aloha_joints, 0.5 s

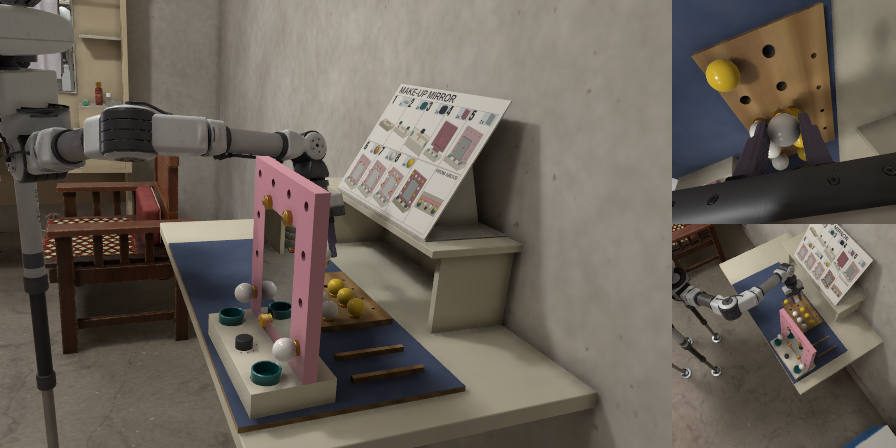R joints 42 106 -99 87 -93 83 -64, 861 -43 100, 23 -25 -94, 93 35 14, 32. Torso joints 548. Base. Camera 909 -1170 501, -2 96 -28, 100 4 7
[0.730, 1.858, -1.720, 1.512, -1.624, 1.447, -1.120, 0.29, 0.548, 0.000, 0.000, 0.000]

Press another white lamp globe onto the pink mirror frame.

[1.266, 1.857, -1.466, 1.974, -1.647, 1.236, -0.802, 0.20, 0.549, 0.000, 0.000, 0.000]
